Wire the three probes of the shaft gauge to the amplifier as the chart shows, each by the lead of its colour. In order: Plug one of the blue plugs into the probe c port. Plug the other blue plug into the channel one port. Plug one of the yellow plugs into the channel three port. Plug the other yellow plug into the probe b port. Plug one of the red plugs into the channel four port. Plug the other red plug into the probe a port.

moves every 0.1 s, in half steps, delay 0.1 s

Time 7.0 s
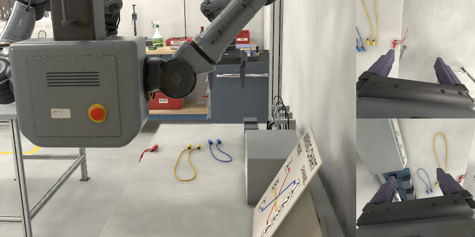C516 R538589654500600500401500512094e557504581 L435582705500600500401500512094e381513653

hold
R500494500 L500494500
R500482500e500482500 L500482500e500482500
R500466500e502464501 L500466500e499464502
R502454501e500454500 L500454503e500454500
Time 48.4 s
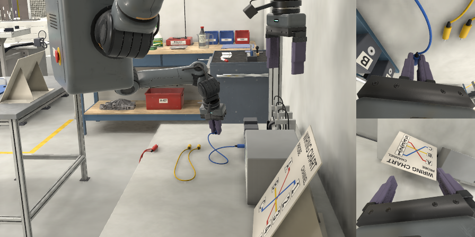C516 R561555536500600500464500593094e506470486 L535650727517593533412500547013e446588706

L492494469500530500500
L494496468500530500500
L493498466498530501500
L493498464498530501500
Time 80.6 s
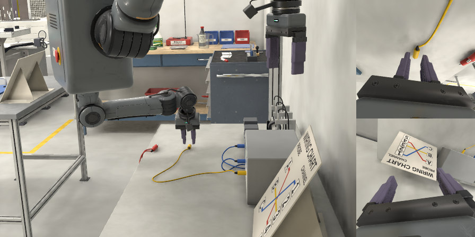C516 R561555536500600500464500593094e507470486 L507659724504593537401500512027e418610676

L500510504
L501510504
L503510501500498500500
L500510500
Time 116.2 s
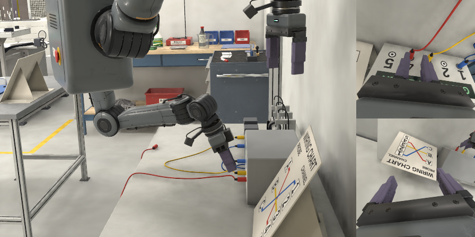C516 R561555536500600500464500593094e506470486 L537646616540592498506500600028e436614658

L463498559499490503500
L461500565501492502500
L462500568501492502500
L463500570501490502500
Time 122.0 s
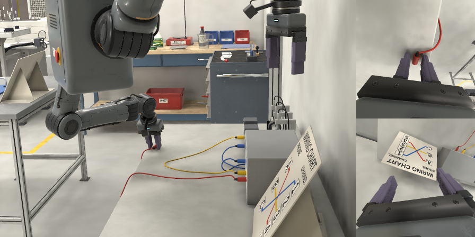C516 R561555536500600500464500593094e506470486 L472664729512593536406499533028e400612646

hold
L499500498
L499500496
L499500496
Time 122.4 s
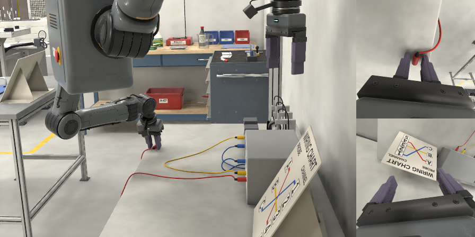C516 R561555536500600500464500593094e507470486 L471664729512593536406499533028e400612646

hold
hold
L500500500498500501472
hold
hold
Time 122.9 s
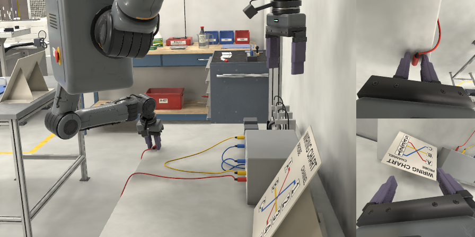C516 R561555536500600500464500593094e507470486 L471664729512593535406499533028e400612646

hold
hold
hold
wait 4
L501490502502502499500
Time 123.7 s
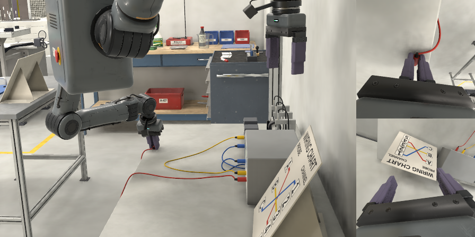C516 R561555536500600500464500593094e507470486 L471664729511593535406499533013e400612646

L503478503502504499500
L508468503500508500500
L514464503499510498500
L517468504499512498500
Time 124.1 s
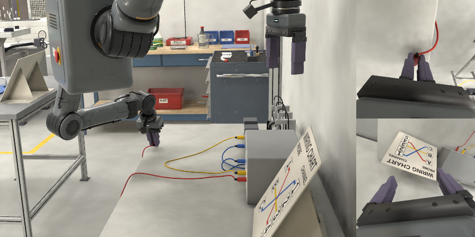C516 R561555536500600500464500593094e506470486 L473659729514593535407499538013e404613643

L520478507500516500500
L525484510500520500500
L530488510500522500500
L534490510500522500500
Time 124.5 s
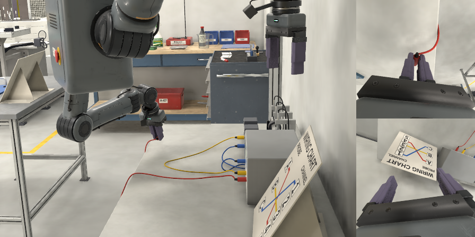C516 R561555536500600500464500593094e506470486 L477654731519593533413500549013e415614641

L537490513500522500500
L542490514500522500500
L546492512500524500500
L546494514500524500500
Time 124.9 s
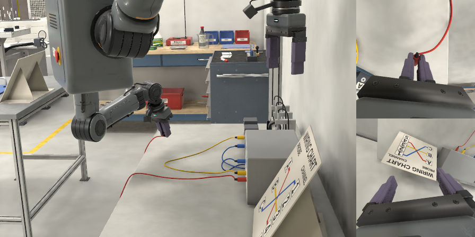C516 R561555536500600500464500593094e506470486 L486652734524593529423500564013e426615644

L547494516500522500500
L550492519502522499500
L552494518502522499500
L553496516500522500500
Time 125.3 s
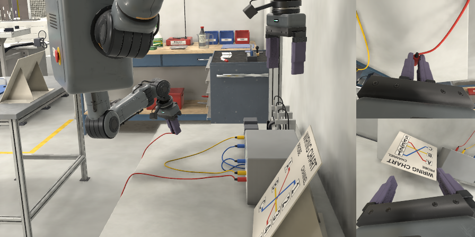C516 R561555536500600500464500593094e506470486 L497651737529592525436500576013e436614651

L555496515500524500500
L556496517500524500500
L556496517500522500500
L554496513500522500500
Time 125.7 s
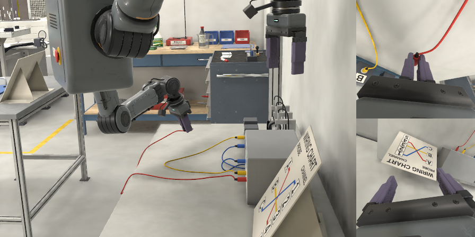C516 R561555536500600500464500593094e506470486 L509650741533593519450500587013e445612659

L554496511500524500500
L554498511500524500500
L554500513500522500500
L552500512500522500500
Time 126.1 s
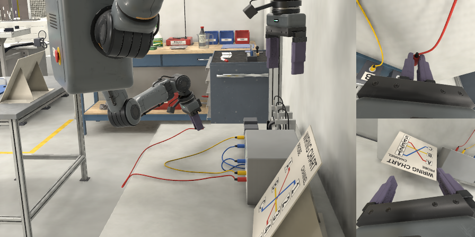C516 R561555536500600500464500593094e506470486 L521650744535593513467500594013e452608667

L547498512500522500500
L546500512501522497500
L546502512501522497500
L546506512500522500500
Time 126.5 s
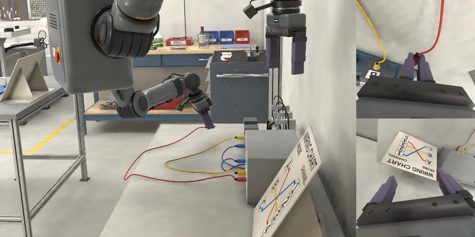C516 R561555536500600500464500593094e507470486 L532650747537592507483500599013e458603676

L546508512500522500500
L547508512500522500500
L547510510500520500500
L547510505500520500500
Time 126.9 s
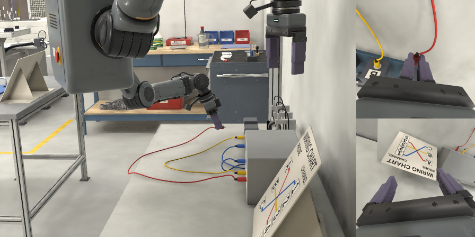C516 R561555536500600500464500593094e506470486 L543652749537593500500500600013e464595686

L545508500500520500500
L542506497502512499500
L538502498502504499500
L530502495
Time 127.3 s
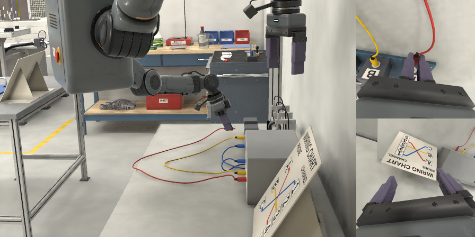C516 R561555537500600500464500593094e507470486 L552654749537593496512499599013e469587693

L521500498
L510502498
L503500501
hold
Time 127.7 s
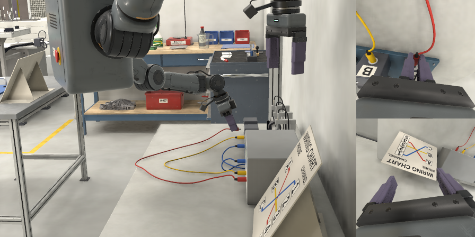C516 R561555536500600500464500593094e507470486 L556654749537593496512499599013e471584694

hold
L502500499
L504502500
L505502502
L505502502
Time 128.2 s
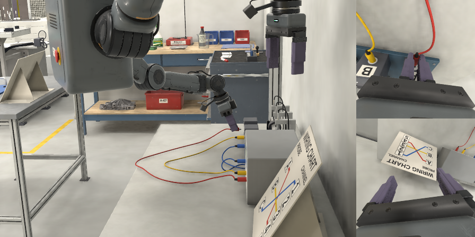C516 R561555536500600500464500593094e506470486 L557654749538593496512499599013e472583694

L504504500
L504502500
hold
hold
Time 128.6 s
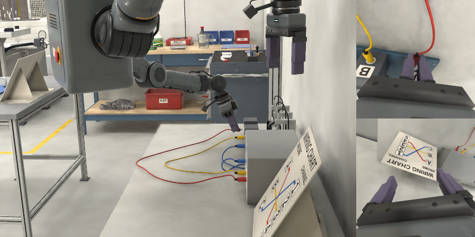C516 R561555536500600500464500593094e507470486 L558655749537593496512499599013e473582695

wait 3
L502500499
hold
L504500500
L506500500
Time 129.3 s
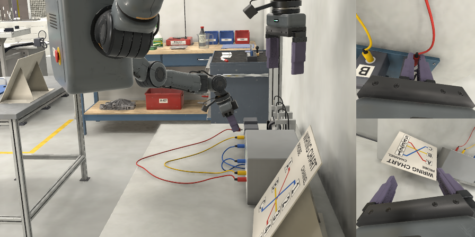C516 R561555536500600500464500593094e507470486 L558655749537593496512499599013e473582695

hold
L504500499
L504500499
L506500500
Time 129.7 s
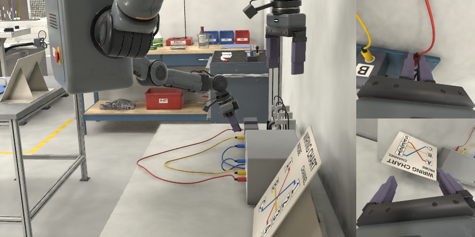C516 R561555536500600500464500593094e507470486 L559655749537593496512499599013e474581695

L506500500
L506500500
L506500500
L508500499
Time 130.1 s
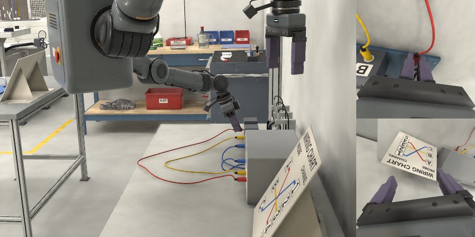C516 R561555536500600500464500593094e507470486 L560655749537593496512499599013e475579696

L508500499
L510500498
L510500498
L510500498
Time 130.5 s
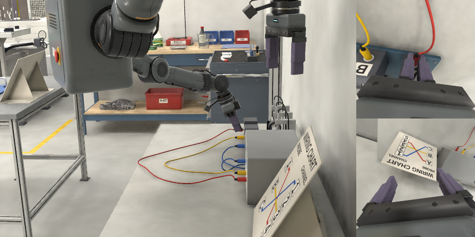C516 R561555536500600500464500593094e507470486 L560655749537593496512500599013e475578696

L512500498499500498500
L514500499
L516500498
L516498498
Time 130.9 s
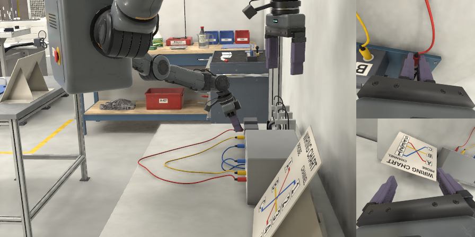C516 R561556536500600500464500593094e507470486 L561655749537593495512500599013e477575697

L514498499
L514498499
L516498498
L518498497
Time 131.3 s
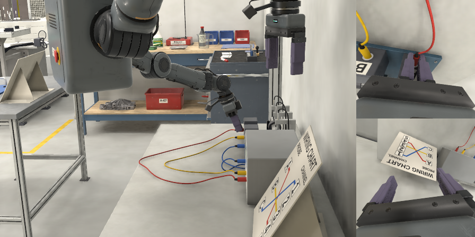C516 R561556536500600500464500593094e507470486 L562655749536593495512500599013e478573698

L504498500501500497500
hold
hold
hold
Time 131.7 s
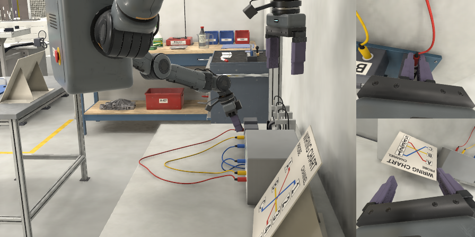C516 R561555536500600500464500593094e506470486 L562655749536593496512500599013e477575697

hold
hold
L502500499
L496500500
hold
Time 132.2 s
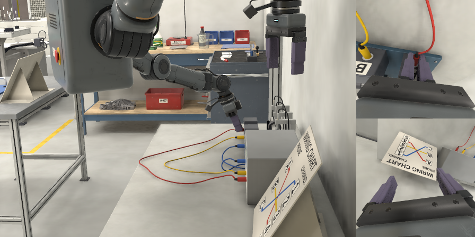C516 R561555536500600500464500593094e506470486 L562655749537593496512500599013e476577697

L496500500
L496500500500500500500
hold
hold
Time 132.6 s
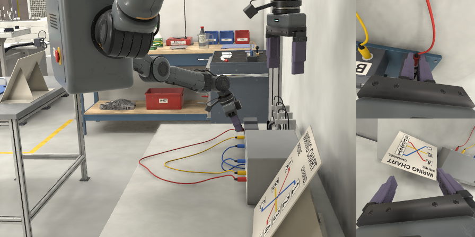C516 R561555536500600500464500593094e506470486 L562655749538593496512499599013e476578696

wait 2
L497500499498500501514
hold
L498500501
hold
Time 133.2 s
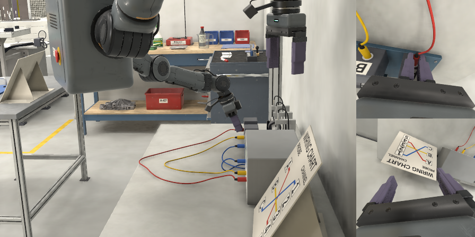C516 R561555536500600500464500593094e507470486 L562655749538593496512500599017e476577697

hold
L500500500
hold
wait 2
Le501508491
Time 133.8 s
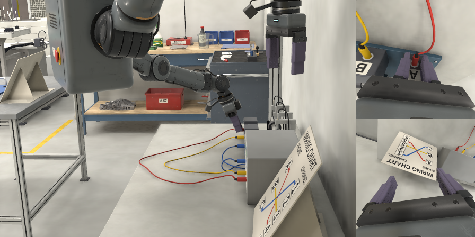C516 R561555536500600500464500593094e507470486 L561655749537593496512500599027e476577697

Le503518480
Le506518472
Le511512472
Le514506475
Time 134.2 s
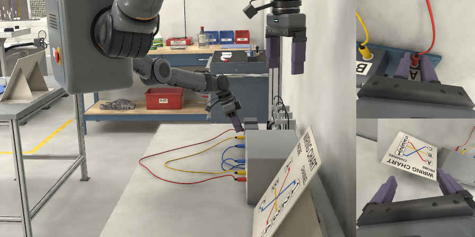C516 R561555536500600500464500593094e506470486 L561655749538593495512500599027e478580692

Le515500479
Le517494483
Le518488486
L500498500503500501540e517488489
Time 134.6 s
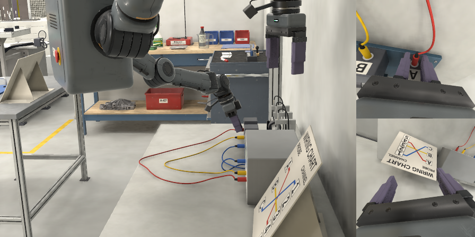C516 R561555536500600500464500593094e506470486 L561655749538593495512500599027e481579688

L496488500503500501540
L489476500500500500540
L481466501500500500540
L475458503501500502540
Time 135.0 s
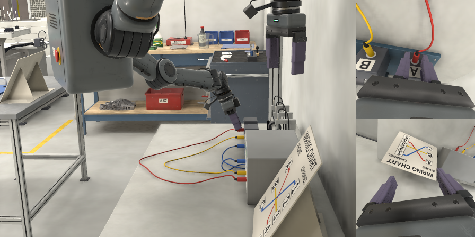C516 R561555536500600500464500593094e507470486 L559650749538593496512499599035e482582684

L470458495501502502540
L463460489500500500540
L455464479498500501530
L450466470
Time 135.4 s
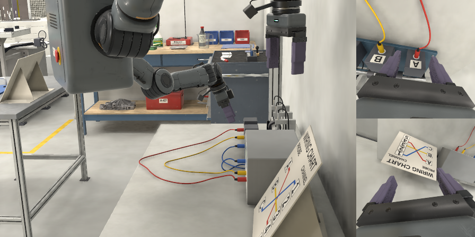C516 R561555536500600500464500593094e507470486 L551641747537593496512499599080e477590676

L448468467
L449472462
L448474460
L452476461500500500500
